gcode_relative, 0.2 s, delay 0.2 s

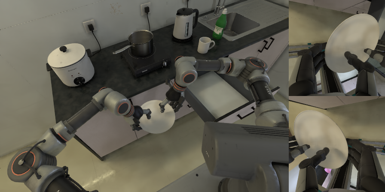R 455 -80 923, 0 37 -93, 0 -93 -37, 40, tips 0 -30 145, 23 29 147, 0 28 147, -23 28 147. L 455 61 922, 0 -38 -93, 0 -93 38, 40, tips 0 30 145, 23 -28 146, 0 -28 147, -23 -28 147. Base. Camera 95 163 1605, 58 -20 -79, -44 -89 -9

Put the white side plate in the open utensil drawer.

T1 G91 G1 X0.0 Y0.0 Z0.0 A0.0 B0.0 C0.0 S36.5
T2 G91 G1 X0.0 Y0.0 Z0.0 A0.0 B0.0 C0.0 S37.0
M100 (base) 0.0 -6.5 0.0
